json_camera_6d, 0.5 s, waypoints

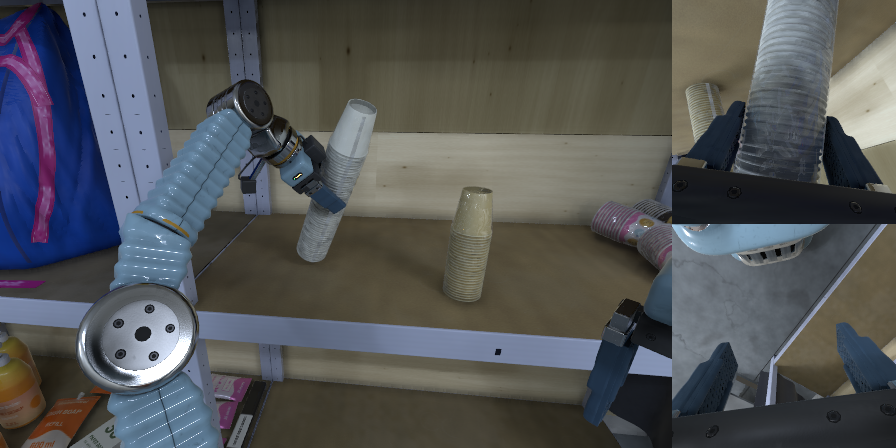R 236 152 223, 0 93 36, -62 -28 73, 94. L -8 -63 640, 58 44 68, -20 -73 65, 71. Camera 367, 0 -93 -36
{"right": {"position": [0.236, 0.152, 0.223], "rotation": [-0.783, 0.225, -0.580, -0.622, -0.284, 0.730], "gripper": 0.094}, "left": {"position": [-0.008, -0.063, 0.640], "rotation": [-0.787, 0.516, 0.338, -0.201, -0.733, 0.649], "gripper": 0.071}}

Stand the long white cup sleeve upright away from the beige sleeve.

{"right": {"position": [0.236, 0.152, 0.223], "rotation": [-0.783, 0.227, -0.579, -0.622, -0.285, 0.729], "gripper": 0.094}, "left": {"position": [-0.004, -0.071, 0.627], "rotation": [-0.614, 0.756, 0.228, -0.459, -0.576, 0.676], "gripper": 0.065}}
